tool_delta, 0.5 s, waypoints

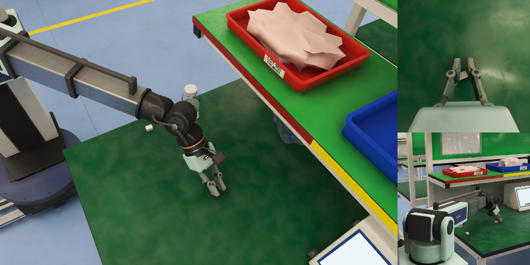R 58 763 387, 43 79 -44, -72 0 -69, 13. Base. Camera 788, 1 80 60, 100 -1 0

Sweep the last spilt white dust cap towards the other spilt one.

R434500448500497500500 B500500500
